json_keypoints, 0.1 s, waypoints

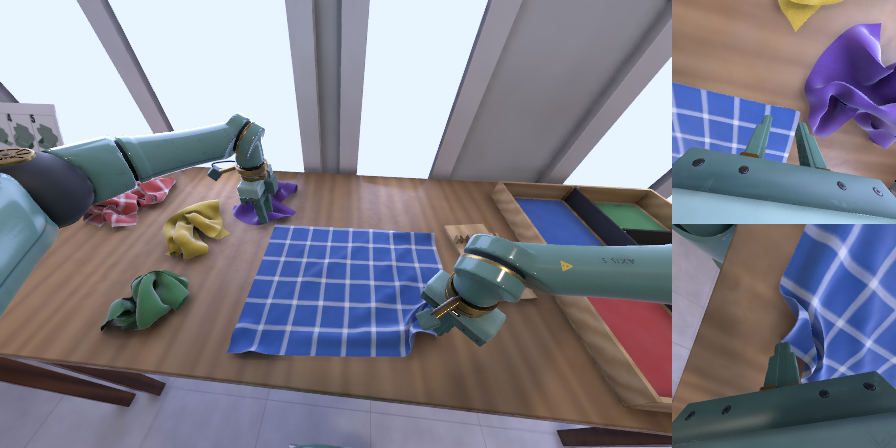R 378 -183 35, 0 0 -100, 70 71 0, 0. L 625 233 82, 0 0 -100, 100 0 0, 34. Base. Head 5 45. Camera 191 7 494, 70 6 -71, 9 -100 0
{"right": {"points": [377.9, -183.3, 154.9, 370.6, -190.4, 34.9, 384.7, -176.2, 34.9]}, "left": {"points": [624.7, 233.3, 202.2, 651.7, 233.3, 82.2, 597.7, 233.2, 82.2]}, "base": [0.0, 0.0, 0.000], "head": [0.086, 0.787]}

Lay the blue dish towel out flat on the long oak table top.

{"right": {"points": [380.3, -183.0, 140.1, 372.8, -190.2, 20.2, 387.2, -175.8, 20.1]}, "left": {"points": [624.7, 233.4, 201.9, 652.0, 233.5, 82.0, 598.0, 233.4, 81.8]}, "base": [-0.3, 0.5, 0.000], "head": [0.087, 0.788]}
